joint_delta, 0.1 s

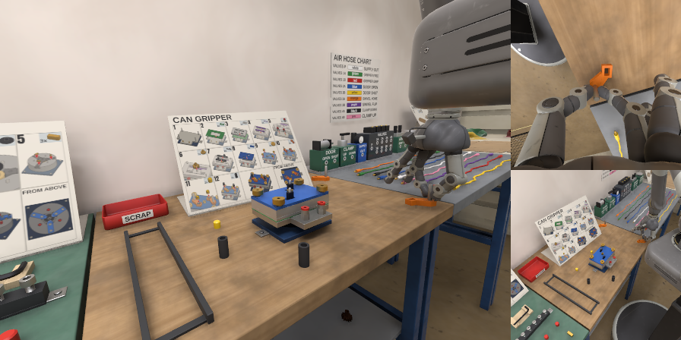R joints 5 42 -24 134 72 20 -103, 393 -170 42, 5 0 -100, 100 -1 5, 3, tips 0 -15 175, 30 106 171, 0 12 178, -30 101 174. Torso joints 900. Base. Camera -57 367 241, 96 -19 -22, -21 -98 -6

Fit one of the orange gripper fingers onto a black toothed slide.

R498497498503497501503497t500517492i500498501m500472486r500495502 B500500500
